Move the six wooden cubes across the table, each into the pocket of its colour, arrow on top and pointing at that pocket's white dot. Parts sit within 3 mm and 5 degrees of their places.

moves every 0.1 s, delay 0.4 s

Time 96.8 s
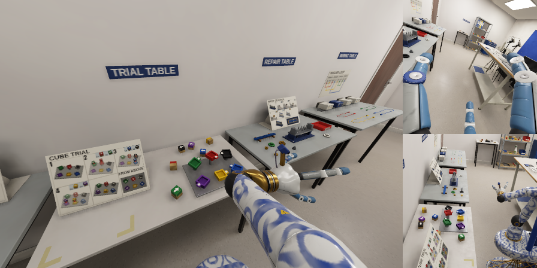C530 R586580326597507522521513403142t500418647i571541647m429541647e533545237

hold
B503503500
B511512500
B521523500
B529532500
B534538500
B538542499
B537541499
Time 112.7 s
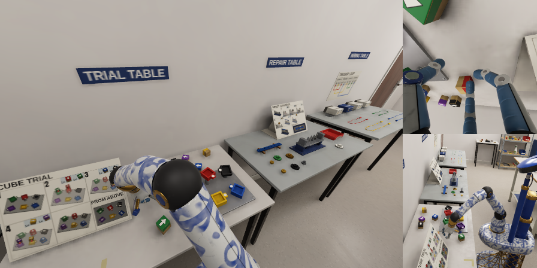C530 R436653355513594532407500537048t500438647i514509646m486509646e489557297

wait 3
R499496508499496500500
R498493515499492500500
R498493516498487500500
R498493514498484501500
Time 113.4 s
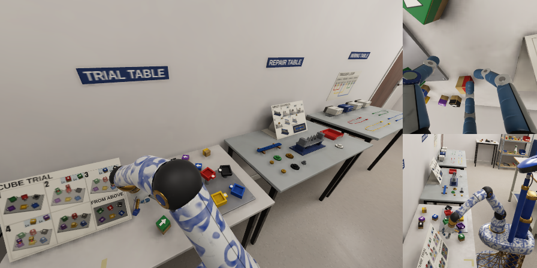C530 R436653355513594532407500537054t500430647i515508647m485508646e489557297

R500494510499486501500
R500496506500490500500
R500499503500495500500
R500500501
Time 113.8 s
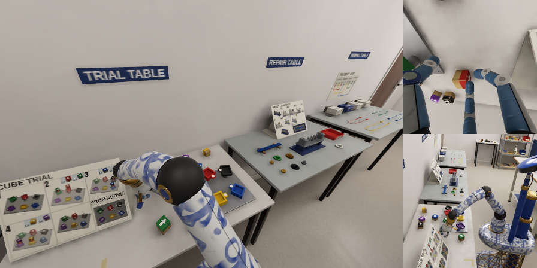C530 R435651360509595531403501523054t500430647i515508647m485508646e491558300

hold
hold
R501500502502496501500
R501500504505493502500
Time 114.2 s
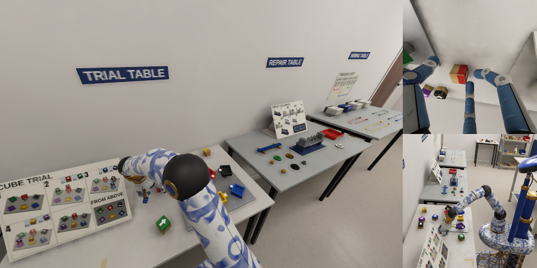C530 R435650363504595532401501510054t500430647i515508647m485508646e493557301

R502499503508489504500
R502499502509487504500
R502499501511486503500
R502501500511486503500
R503501500512486503500
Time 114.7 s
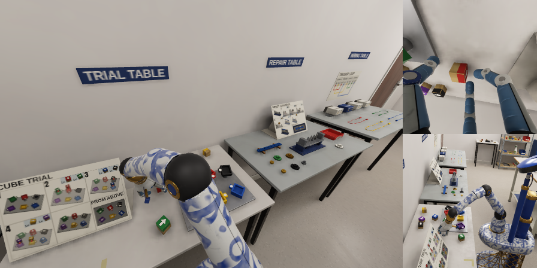C530 R435650364501594535400499505054t500430647i515508647m485508646e495556300

R503500501512487502500
R502501501513487501500
R503502501513488501500
R502502501511490501500
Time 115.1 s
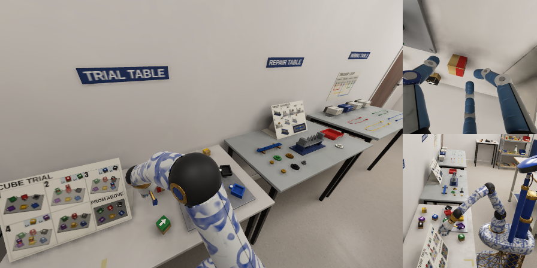C530 R435650365488587548401495484054t500430647i515508647m485508646e499551295

R502501502508492500500
R502501504505495500500
R501501506
R500500505501500500500
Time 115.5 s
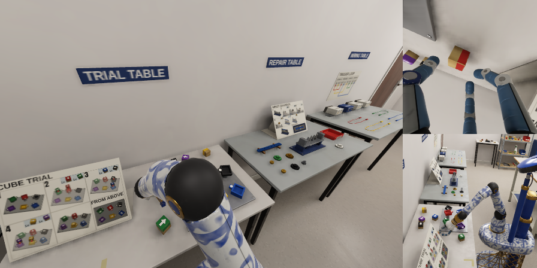C530 R436650366475576560407497464054t500430647i515508647m485508646e498549288

hold
hold
hold
R500504503
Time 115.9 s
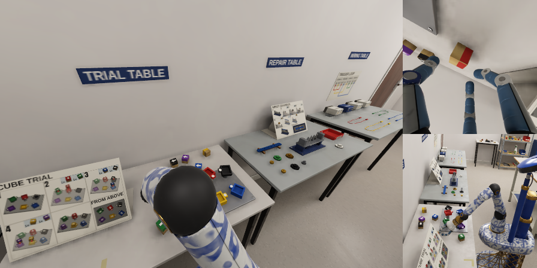C530 R436651368469571563410499457054t500430647i515508647m485508646e495550284

R499510507
R498517512500499500500
R497521514
R497518513
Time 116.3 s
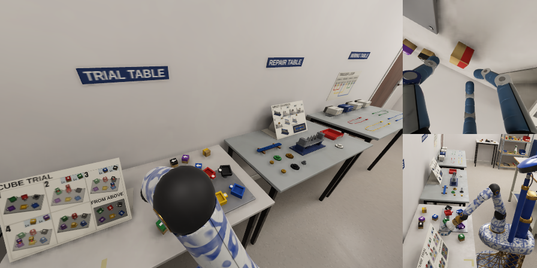C530 R436651368469571564410500457054t500430647i515508647m485508646e495550285

R497513508
R498507505
R499505504500499500500
hold
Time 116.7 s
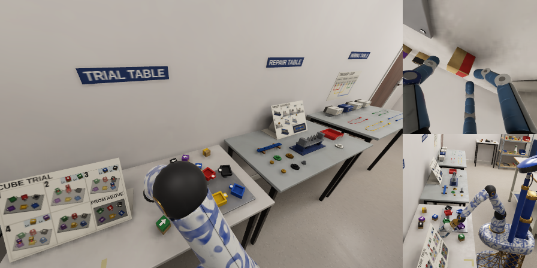C530 R435658373469571563410500457054t500430647i515508647m485508646e492554291

hold
hold
hold
Rt500512500i497498500m503498500
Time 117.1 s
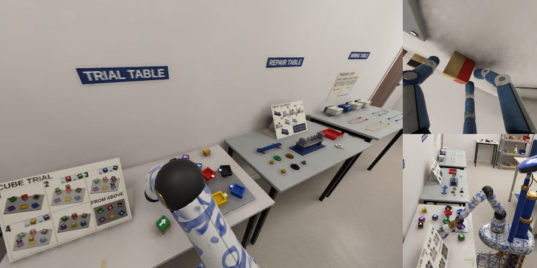C530 R434662376469571563410500456054t500430647i515508647m485508646e490556296

Rt500518500
Rt500517500
hold
hold
Rt500504499i499500500
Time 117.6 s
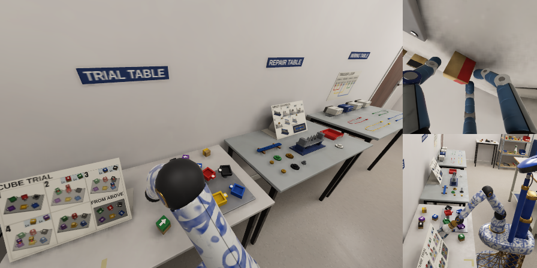C530 R434661376469571563410500456047t500437647i514508647m486508647e491556297

Rt500505499i498499500m501500500
Rt500506499m502499500
Ri498497499
Ri498496499m502497500
Ri499494498m502496499
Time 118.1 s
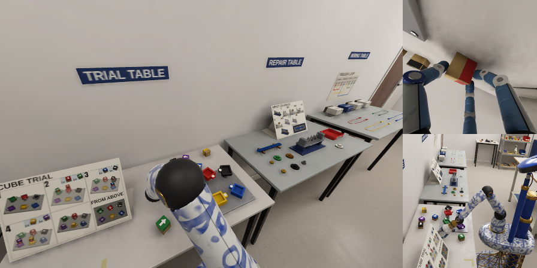C530 R434661376469571563410500456037t500449647i512507647m488507647e491556297

hold
R501499500
R501491498501499498500
R502484497501498496500e491495475
R502486495501497492500e481499466
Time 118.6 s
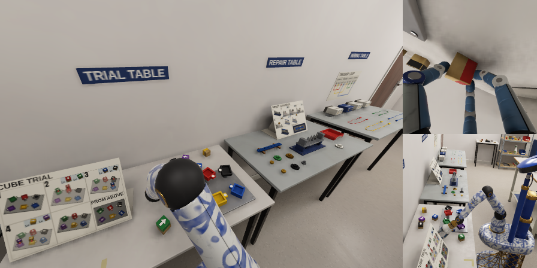C530 R434661375469571563410500456036t500450646i512507647m489507647e491556297

R501491495502495489500e492499482
R500496495502494490500e507497501
R503499497501496492500e510497509
R501499498501498495500
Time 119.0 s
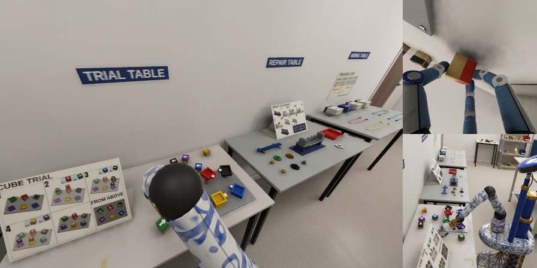C530 R435657375470572563411504454036t500449646i512506647m489507647e489555292

R500500499500499498500
hold
hold
R501499499500500499500
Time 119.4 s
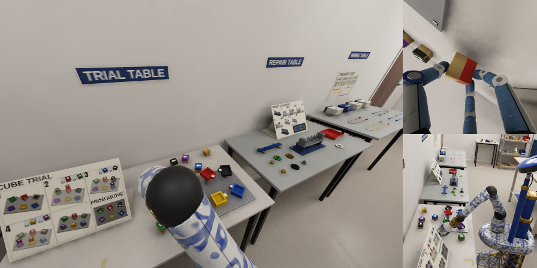C530 R436656373476574563416517448036t500449646i512506647m489507647e489554289

R502497497500498496500
R503494494501496492500
R503494493501493488500
R503496493500492485500
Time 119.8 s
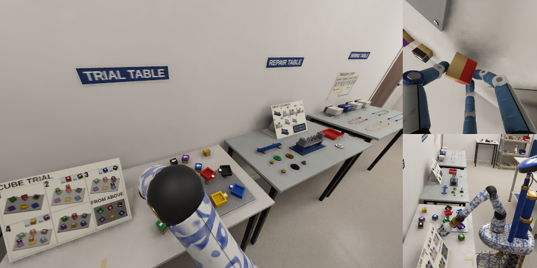C530 R436656372476574563417517448036t500449646i512506647m489507647e490554289

R503497495499491483500
R503497495499491483500
R503498496499490483500
R503498496499490483500
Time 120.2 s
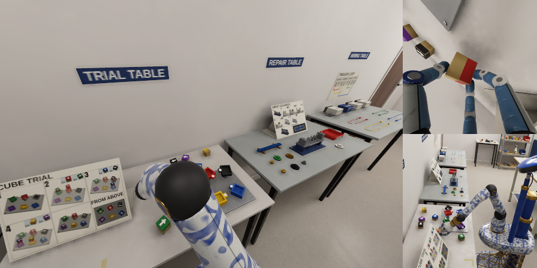C530 R437654370482576562424529442036t500449646i512506647m489507647e493552290

R503499496499490483500
R503498497498490484500
R503498497498491484500
R503498497497491484500
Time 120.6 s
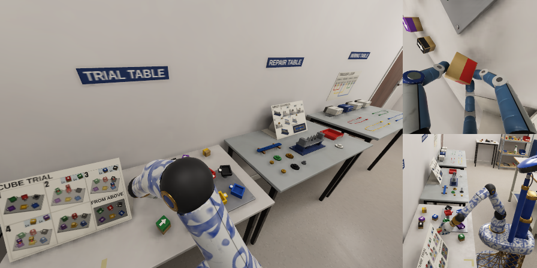C530 R439653368493580560443546432036t500449646i512506647m489507647e495553293

R502498497497490484500
R503498497497490484500
R503498496496490484500
R503498497495490484500
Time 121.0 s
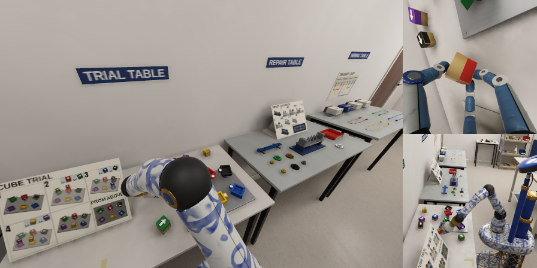C530 R441653366505582557466555424036t500449646i512506647m489507647e494554295

R504498497495490484500
R504497497495491484500
R503497497495491484500
R503498497494490484500
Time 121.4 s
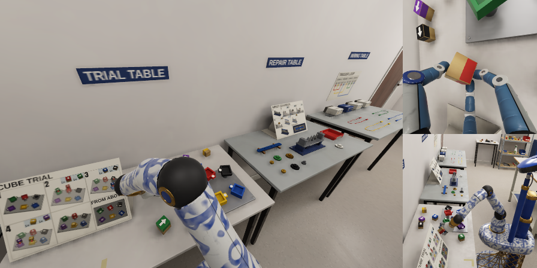C530 R442652365516582555492556418036t500449646i512506647m489507647e492556297

R503498497494490485500
R503498497494491485500
R502498497493491485500
R502499497492491485500
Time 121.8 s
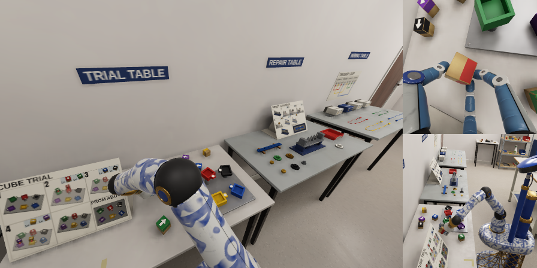C530 R444651363528581551517549414036t500449646i512506647m489507647e489558299

R503499497492491485500
R503500497492491485500
R502501497492491486500
R502503497491491486500
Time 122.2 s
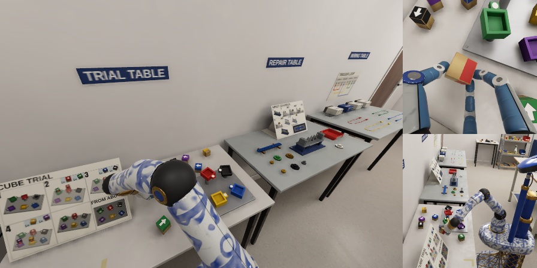C530 R446650362539578548539533414036t500449646i512506647m489507647e486562301

R502503498492493488500
R501504499494495490500
R501506500496496493500
R500507500498498496500
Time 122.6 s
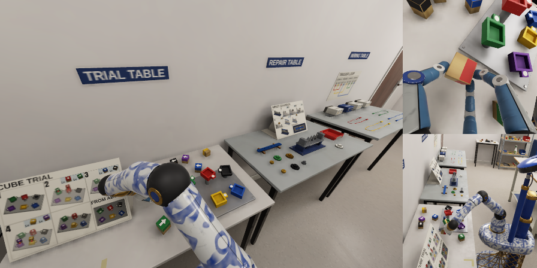C530 R447650360549574545556513418036t500449646i512506647m489507647e483566304

R500506500
R500503500
R500501500
hold
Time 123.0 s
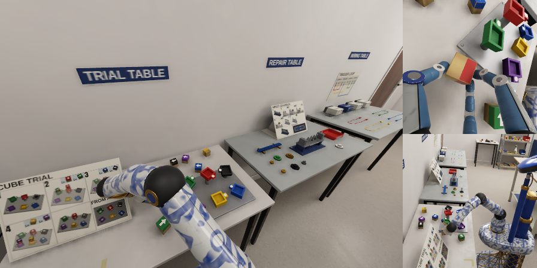C530 R448652360556571543562498422036t500449646i512506647m489507647e479570306

hold
hold
R501506499500499500500
R502512499500498499500
R501514499
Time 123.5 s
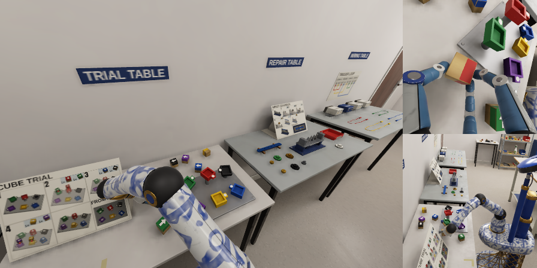C530 R448654360556571543562497422036t500449646i512506647m489507647e478571306

R500512499
R501509499
R501507500
R500505500
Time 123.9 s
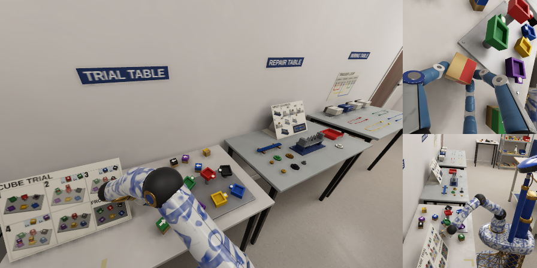C530 R448657360556570544564497423036t500449646i512506647m489507647e478572306

R500503500
R500501500
hold
hold
